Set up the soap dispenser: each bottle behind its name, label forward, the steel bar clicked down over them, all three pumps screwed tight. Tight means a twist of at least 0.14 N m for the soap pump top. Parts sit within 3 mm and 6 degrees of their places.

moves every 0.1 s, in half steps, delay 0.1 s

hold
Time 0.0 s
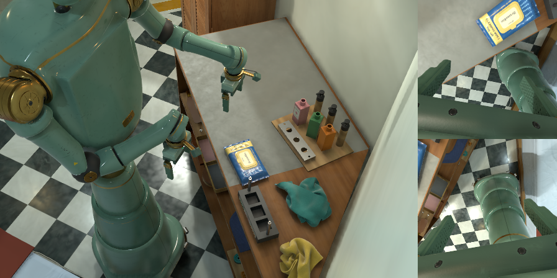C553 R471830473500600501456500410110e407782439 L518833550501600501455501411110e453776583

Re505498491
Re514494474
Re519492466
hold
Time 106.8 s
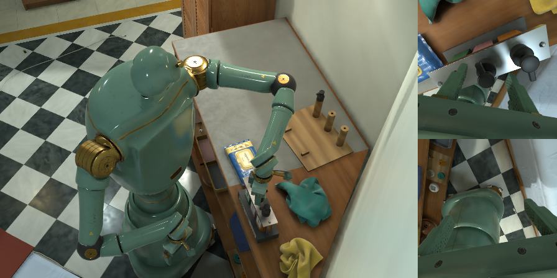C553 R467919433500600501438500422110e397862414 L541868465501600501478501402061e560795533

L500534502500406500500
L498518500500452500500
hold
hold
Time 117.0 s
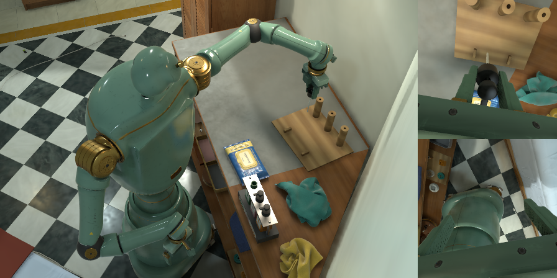C553 R467919433500600501438500422110e397862414 L593841562501600502540501408031e538797608

L415488385498504502500
Re500500500 L422488391498504502500e536492459
L422492393500504502500e542488450
L424496392
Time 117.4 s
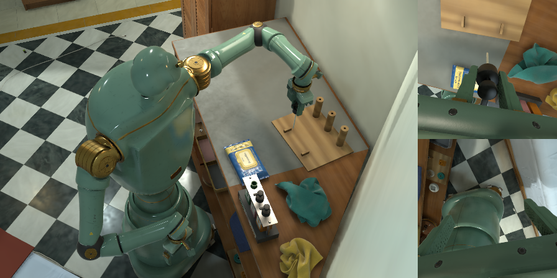C553 R467919433500600500438500422110e397862414 L576838539501600501538501407031e544796602

L424504388498504502500
L426506388498504502500
L423506386498504500500
L424502388498504500500
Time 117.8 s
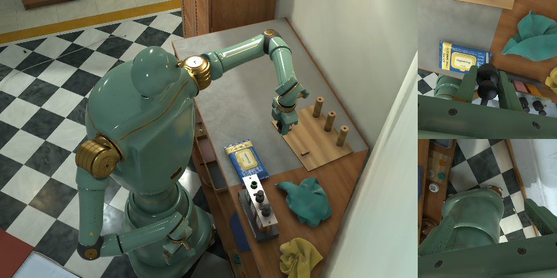C553 R467919433500600500438500422110e397862414 L560839515500600502535502406031e554794586

L424502388498504500500
L426504390498504502500
L433504404498504502500e508460391
L443500421e498446412
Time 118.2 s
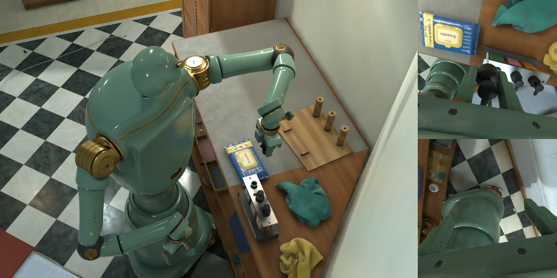C553 R467919433500600500438500422110e397862414 L545840492500600502532502405031e561791561

L466496455e495466450
L486498483e499490484
hold
hold
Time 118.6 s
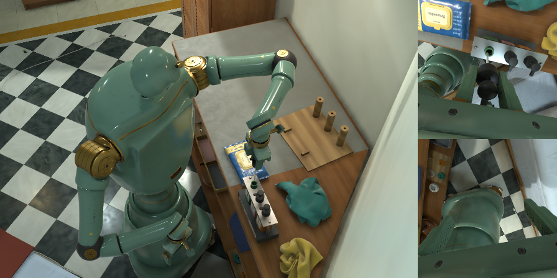C553 R467919433500600501438500422110e397862414 L537840481500600501532501405031e561784549

L499536494
L499576490
L501604492
L500614498
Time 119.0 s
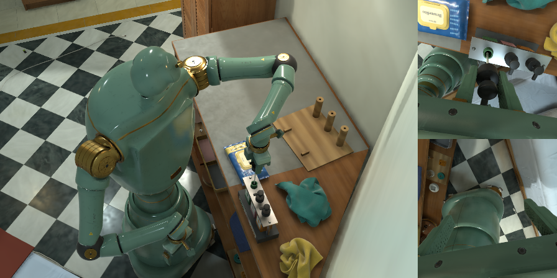C553 R467919433500600501438500422110e397862414 L537848480500600502531502405031e562788548

L498592502
L498560502
L498530500
hold
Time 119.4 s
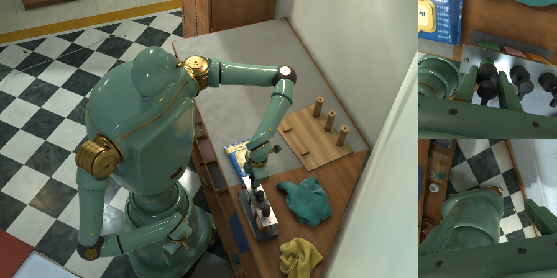C553 R467919433500600501438500422110e397862414 L537867480500600502532502405031e562800546

hold
hold
L498500500
L496502500500500498500
L494512501
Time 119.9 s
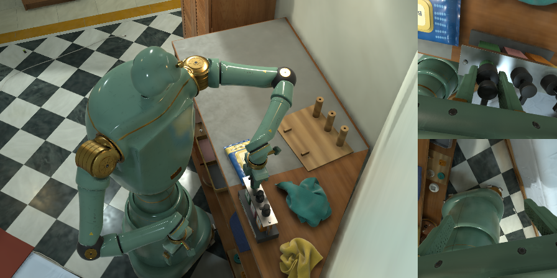C553 R467919433500600501438500422110e397862414 L537869480500600501532501405031e562801546

L496520500
L498518500
hold
hold
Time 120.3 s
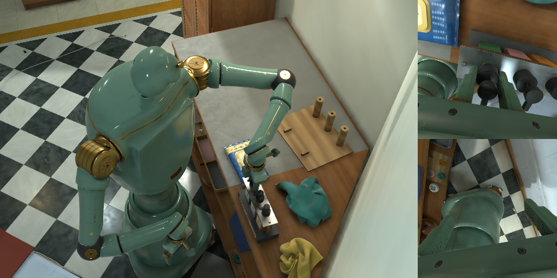C553 R467919433500600501438500422110e397862414 L536872480501600501532501405031e562803545

hold
L498498500500550500500e498516504
L498498500500600500500
L500498500500620502500
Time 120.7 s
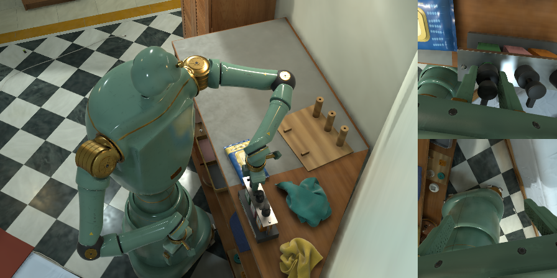C553 R467919433500600501438500422110e397862414 L536872480501600501508501400031e562804546

L500498500500622502500
L498498500498620500500
L498498500498620500500
L500498500500620500500
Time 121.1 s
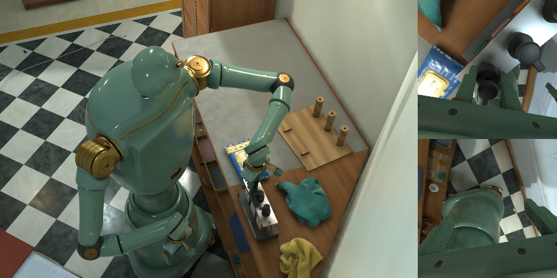C553 R467919433500600501438500422110e397862414 L537872480502600500427501432031e561809547

L500498500500622500500e497528506
L500500500498620500500
L500500500498620502500
L498498498500620500500
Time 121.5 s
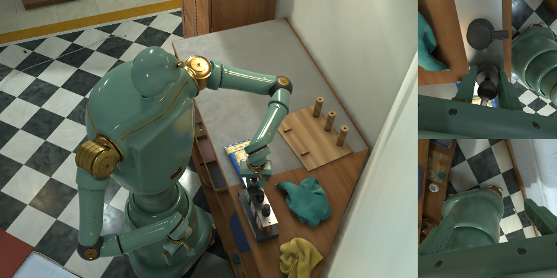C553 R467919433500600501438500422110e397862414 L537872480501600499401501515031e561814548

L498498498500620500500
L498498500498622500500
L498498500498622502500e492528505
L498498500500622502500
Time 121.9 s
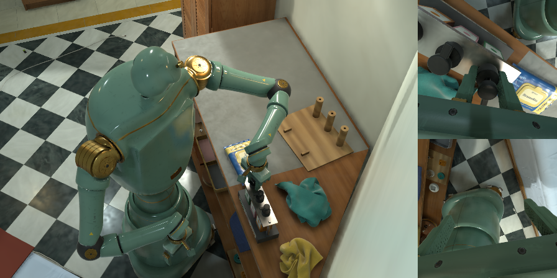C553 R467919433500600501438500422110e397862414 L537872479501600499440501580031e560818548

L498500498500612500500
L498500498500570500500
L498498500500526500530
hold
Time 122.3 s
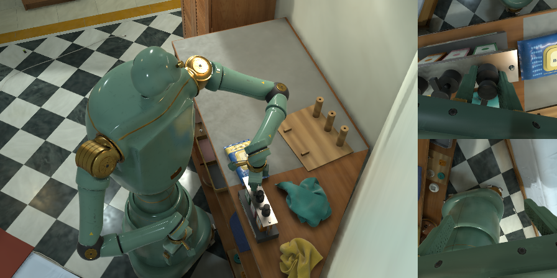C553 R467919433500600501438500422110e397862414 L537872479500600500513500599031e558822548

L498498500498500502500
hold
L500496502500492500500
L500476500500450500500
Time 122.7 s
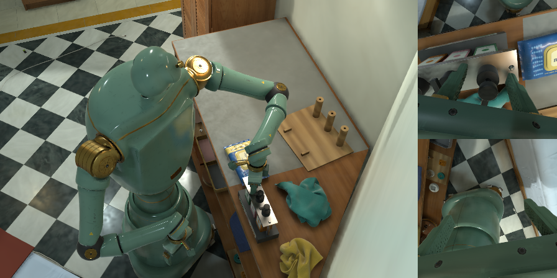C553 R467919433500600501438500422110e397862414 L537872479499600499513501599061e558823548

L498460498500404500500
L498470498500384500500e509458493
L498488500502380500500e506470495
L498498500500380500500e506474497
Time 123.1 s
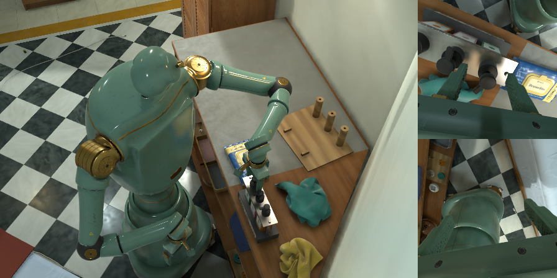C553 R467919433500600501438500422110e397862414 L537867479500600498456502590061e560815547

L500500500500380500500
L500500500500382502500
L500498500500378500500
L498498502500380500500
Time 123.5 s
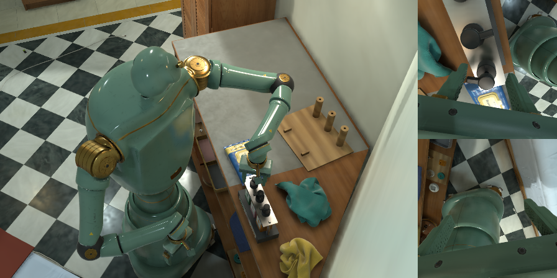C553 R467919433500600501438500422110e397862414 L537867479501600499401501511061e561809547

L498498502500380500500e502480500
L500498500500380500500
L502502500500380500494
L500520500500380500500
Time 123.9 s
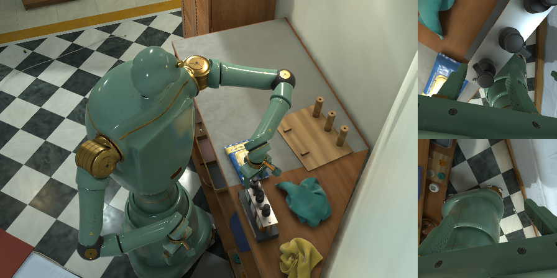C553 R467919433500600501438500422110e397862414 L537866479502600500422502437061e562804546

L500534502498388500500
L500526502498428500500
hold
hold
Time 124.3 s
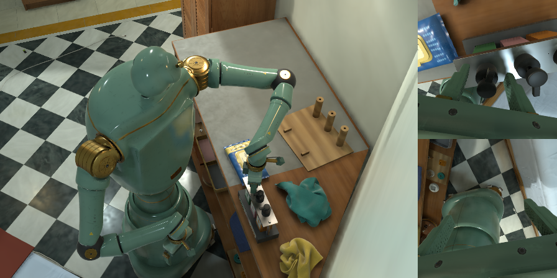C553 R467919433500600501438500422110e397862414 L537872480501600501487501401055e562803546

hold
L500500500
hold
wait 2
L498500500500500500460
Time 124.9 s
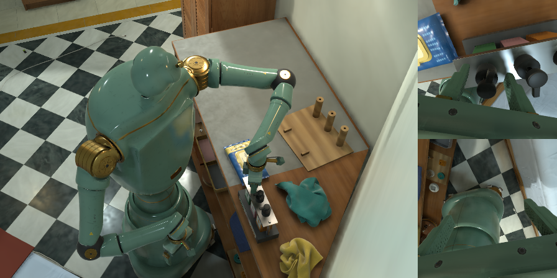C553 R467919433500600501438500422110e397862414 L537872479501600501487501401055e562803546

L498500500500500500460
L500498500500500500460
hold
L500498500500526500500
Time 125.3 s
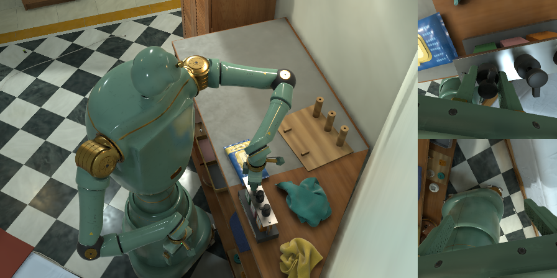C553 R467919433500600501438500422110e397862414 L537872479501600501487501401031e562803546

L498500502500574500500
L498500504500608500500
L500500502500618500500e497530506
L500500502500620500500
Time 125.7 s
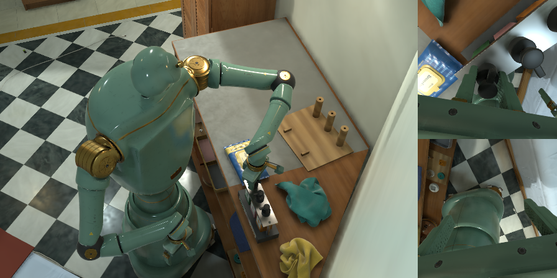C553 R467919433500600501438500422110e397862414 L537872480501600500434501424031e562805547

L500500500500620500500
L500500500500622500500
L500500500500620498500
L498498502500622498500
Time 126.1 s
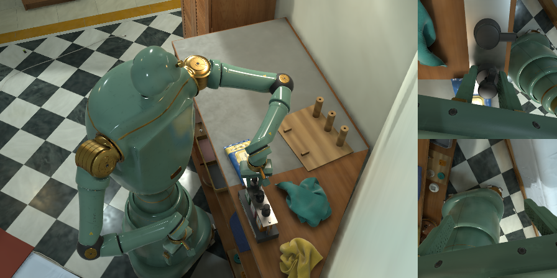C553 R467919433500600501438500422110e397862414 L537872480500600499400501504031e561810548

L500498500500620500500
L500498500500620500500
L498500500500620500500e494526503
L498500500498618498500
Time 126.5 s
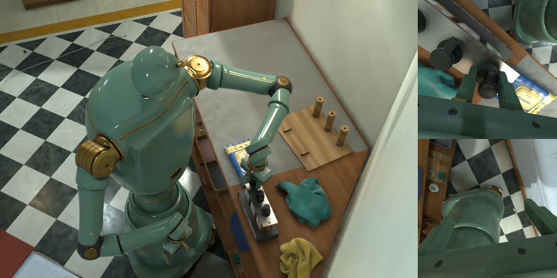C553 R467919433500600501438500422110e397862414 L537872479500600499441501581031e560814548

L498500500498620500500
L498500498500622500500
L498500498500622500500
L498500500498594500500e494524503
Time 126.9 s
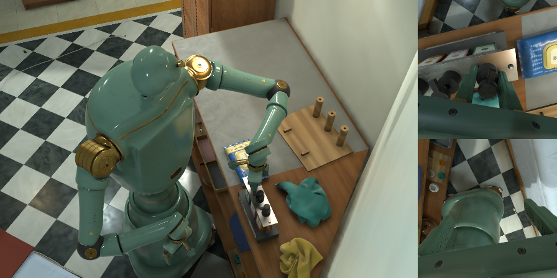C553 R467919433500600501438500422110e397862414 L537872479500600500526500597031e559819548

L498500500498548502500
L498500500498512502530
hold
hold
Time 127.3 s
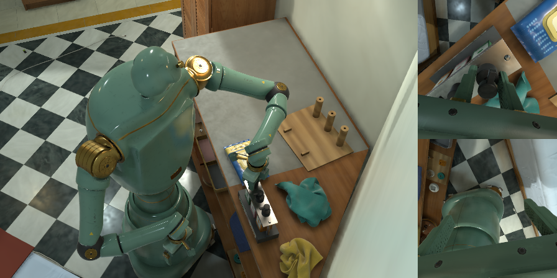C553 R467919433500600500438500422110e397862414 L537872479499600500555501583049e559822548

hold
L500488500500472500500
L500468500500424500500
L500466498500392500500
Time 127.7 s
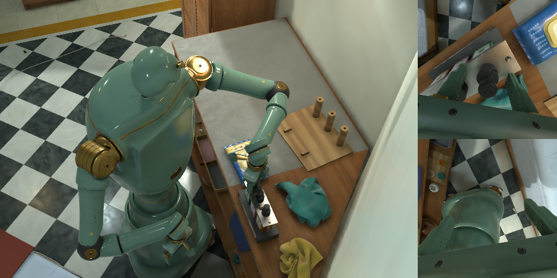C553 R467919433500600501438500422110e397862414 L537871479499600499542501591061e559821548

L498480498500382500500
L498494500500378500500
L498498502500380500500e504478500
L500498502500378500500
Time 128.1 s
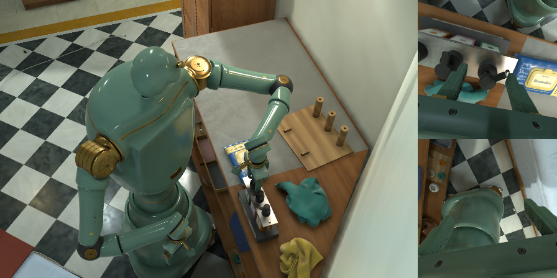C553 R467919433500600501438500422110e397862414 L537867479500600498456502590061e561812548

L500498502500380502500
L500498500500380502500
L500500500500380500500
L500500500500380500500
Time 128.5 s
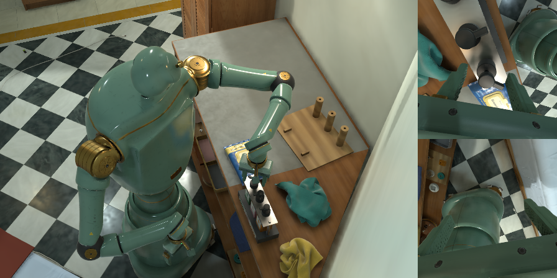C553 R467919433500600501438500422110e397862414 L537867479501600499402501522061e562807547

L500498500500380500500
L498498500500380500500e502480498
L498500500500380500500
L500512502500380500494
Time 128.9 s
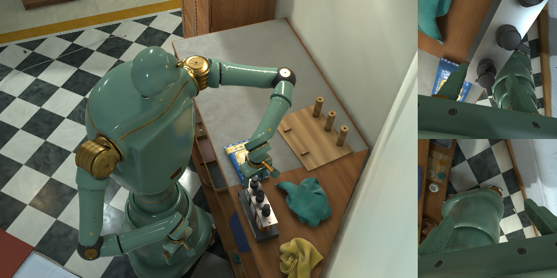C553 R467919433500600501438500422110e397862414 L537867480502600500422501437061e562802546

L500530502500380500500
L500532500500406502500
L500518500500456500500
L500504500498488500500
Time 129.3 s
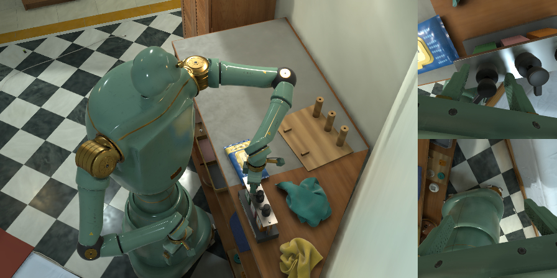C553 R467919433500600501438500422110e397862414 L537872480500600502486502401055e562800545

hold
hold
hold
hold
L498498502500500500460
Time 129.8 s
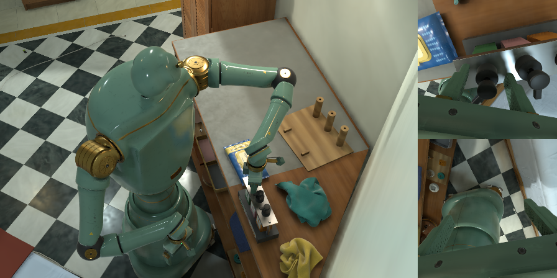C553 R467919433500600501438500422110e397862414 L537872480500600501487501401055e562800545

L498498502500500500460
L500500500500500500463
hold
L500500500500526500500
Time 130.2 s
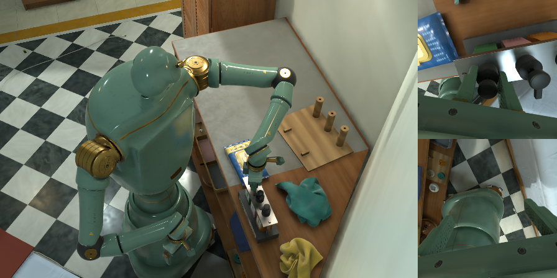C553 R467919433500600501438500422110e397862414 L537872480500600501487501401030e562800546

L500500502500574500500
L500500502500606498500
L500500502500616498500
L500498500500618500500e499524506
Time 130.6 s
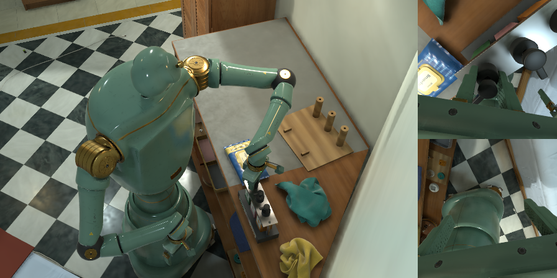C553 R467919433500600501438500422110e397862414 L537872480501600500436501423030e562803546

L500498500500616500500
L500498500500616498500
L500498500500616498500
L500498500500618500500
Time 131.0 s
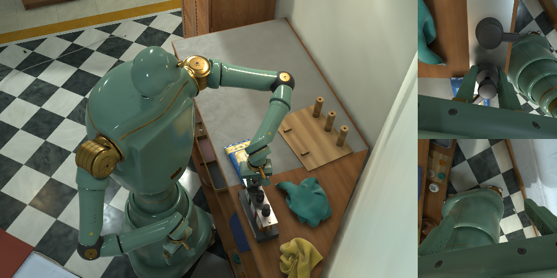C553 R467919433500600501438500422110e397862414 L537873480501600500400501499030e562807547

L500500500500618500500
L500500500498618500500
L500500500498616500500
L500500500500616500500e494528505
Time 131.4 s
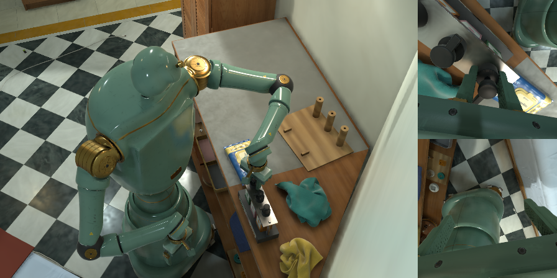C553 R467919433500600501438500422110e397862414 L537873480500600499428501569030e561811548

L498500500500616500500
L498500500500618500500
L498500500500618500500
L498500500500616500500
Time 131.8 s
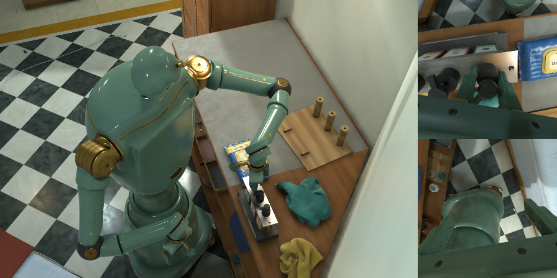C553 R467919433500600501438500422110e397862414 L537873479499600499517501599030e560817548

L498500500500618500500
L498500500500618500500
L498500502500618502500
L496500502500616502500
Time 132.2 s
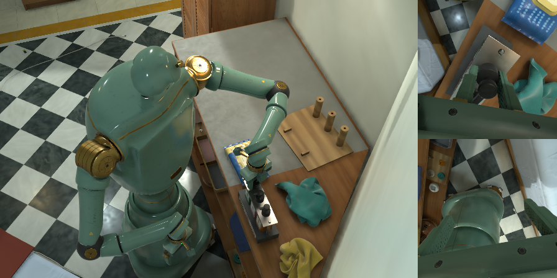C553 R467919433500600501438500422110e397862414 L537873479499600500586501550030e559821548

L496500502500618500500e490530501
L496500500500618500500
L498502500502618502500
L498502500502608502500
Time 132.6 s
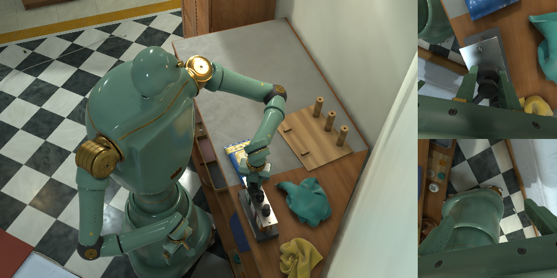C553 R467919433500600501438500422110e397862414 L537873480500600501594500466030e557826549

L498500500500588502500
L498500502500566502500
L498500502500544502500
L498500502500528500500
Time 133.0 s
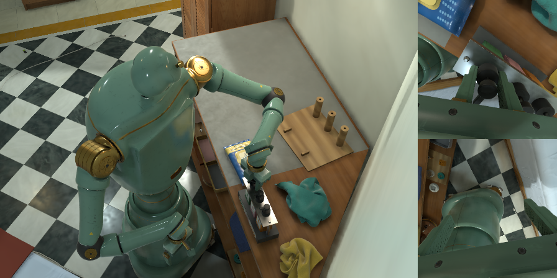C553 R467919433500600501438500422110e397862414 L537873480500600501560501420031e556830549

hold
hold
L496500500500504500521
hold
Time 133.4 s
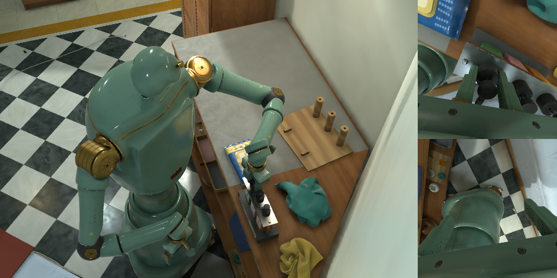C553 R467919433500600501438500422110e397862414 L537873480500600501554501416031e555830549

hold
hold
hold
hold
L500466502
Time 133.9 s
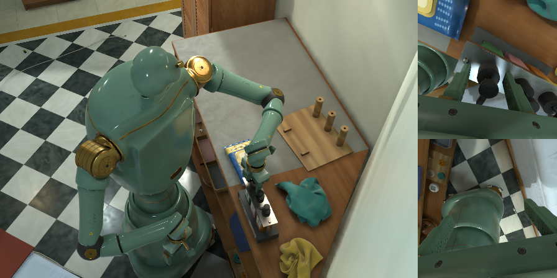C553 R467919433500600501438500422110e397862414 L536873480500600501553501415052e555830548

L498432502500500500504
L489406509
L476398520502500500509
L449410541
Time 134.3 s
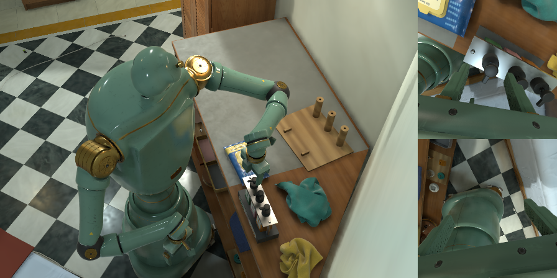C553 R467919433500600501438500422110e397862414 L535858481500600501553501415064e559821547

L429430557500500502506
L431448555
L442460543
L466478523
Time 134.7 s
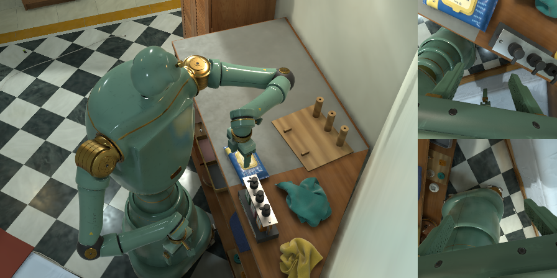C553 R467919433500600501438500422110e397862414 L522844492500600500553500415070e562806550

L489492507502500500500e499496494
L498498502
hold
hold
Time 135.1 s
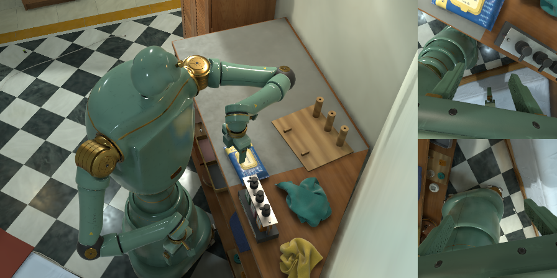C553 R467919433500600501438500422110e397862414 L519842493500600501553501415070e562803549

hold
hold
hold
hold
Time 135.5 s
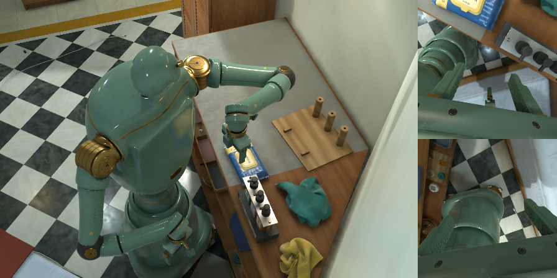C553 R467919433500600501438500422110e397862414 L519842493500600501553501415070e562803549

hold
hold
hold
hold
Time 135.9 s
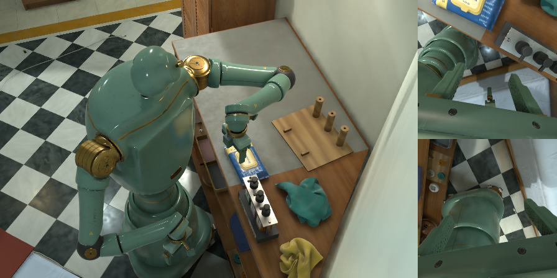C553 R467919433500600501438500422110e397862414 L519842493500600501553501415070e562803549

done
